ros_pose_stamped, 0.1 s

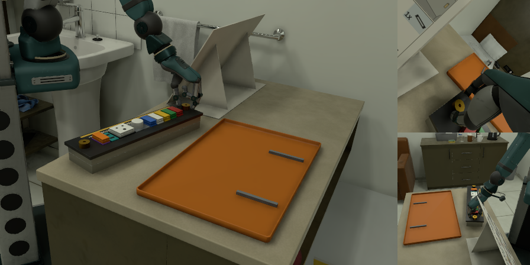R 381 -334 65, 0 0 -100, 67 -74 0, 15, tips 16 26 124, 16 67 124, 6 45 69. Base. Camera -97 -1274 475, 44 79 -43, 89 -46 6
pose: {position: {x: 0.3810, y: -0.3336, z: 0.0651}, orientation: {x: 0.933, y: 0.360, z: -0.001, w: 0.000}}
gripper: {position: 0.0150}
thumb: {thumb_x: 0.0162, thumb_y: 0.0261, thumb_z: 0.1240}
index: {index_x: 0.0156, index_y: 0.0675, index_z: 0.1244}
middle: {middle_x: 0.0064, middle_y: 0.0447, middle_z: 0.0687}
base: {forward: 0.0000, left: 0.0000, turn_left: 0.000}

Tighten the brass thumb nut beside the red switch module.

pose: {position: {x: 0.3809, y: -0.3337, z: 0.0651}, orientation: {x: 0.933, y: 0.360, z: -0.001, w: 0.000}}
gripper: {position: 0.0115}
thumb: {thumb_x: 0.0012, thumb_y: 0.0291, thumb_z: 0.1240}
index: {index_x: 0.0276, index_y: 0.0635, index_z: 0.1244}
middle: {middle_x: 0.0064, middle_y: 0.0447, middle_z: 0.0688}
